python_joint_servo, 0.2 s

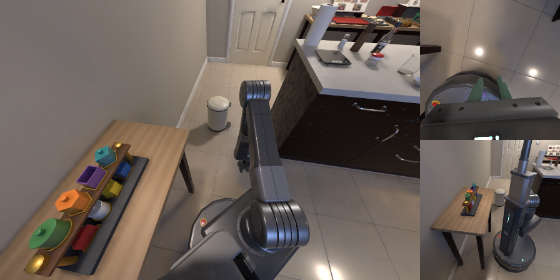R joints -57 79 101 -1 0 -10, 315 270 443, 0 0 -100, 92 -39 0, 30. Torso joints 315. Base. Head 54 52. Camera -126 63 1349, 35 49 -79, 81 -58 0
arm.servo_j([-0.991, 1.376, 1.759, -0.011, 0.009, -0.167])
arm.gripper.move(0.030)
torso.move(0.315)
base.move(0.000, 0.000, 0.000)
head.move(0.950, 0.915)

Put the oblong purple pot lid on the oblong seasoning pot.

arm.servo_j([-1.006, 1.519, 1.735, 0.010, -0.112, -0.173])
